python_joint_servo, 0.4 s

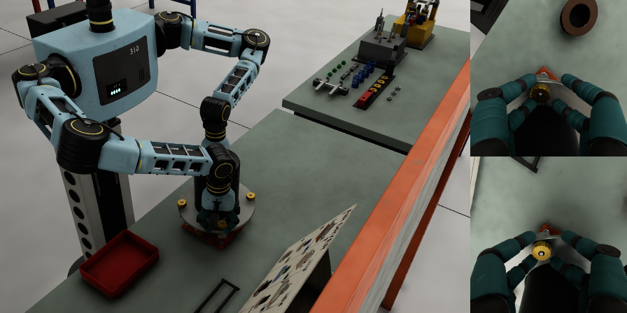R joints 91 24 -111 83 -84 68 28, 504 -84 107, -2 5 -100, -87 -50 -1, 31, tips 18 -23 131, 19 23 131, -19 9 127, -19 -23 131. L joints 81 37 -102 118 -107 76 128, 375 79 108, 4 -4 -100, 71 70 0, 30, tips 19 23 131, 19 -23 131, -19 -24 131, -19 12 128. Torso joints 732. Base. Camera 971 -744 953, -43 67 -61, 83 56 3
right.servo_j([1.581, 0.415, -1.935, 1.447, -1.473, 1.185, 0.486])
right.gripper.move(0.031)
right.move_thumb(0.018, -0.023, 0.131)
right.move_index(0.019, 0.023, 0.131)
right.move_middle(-0.019, 0.009, 0.127)
right.move_ring(-0.019, -0.023, 0.131)
left.servo_j([1.407, 0.650, -1.772, 2.064, -1.868, 1.327, 2.236])
left.gripper.move(0.030)
left.move_thumb(0.019, 0.023, 0.131)
left.move_index(0.019, -0.023, 0.131)
left.move_middle(-0.019, -0.024, 0.131)
left.move_ring(-0.019, 0.012, 0.128)
torso.move(0.732)
base.move(0.000, 0.000, 0.000)

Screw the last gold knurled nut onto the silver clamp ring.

right.servo_j([1.555, 0.413, -1.913, 1.281, -1.431, 1.214, 0.321])
right.move_middle(-0.019, 0.022, 0.131)
right.move_ring(-0.019, -0.021, 0.131)
left.servo_j([1.391, 0.754, -1.806, 2.246, -1.943, 1.339, 2.322])
left.move_middle(-0.019, -0.021, 0.130)
left.move_ring(-0.019, 0.023, 0.131)
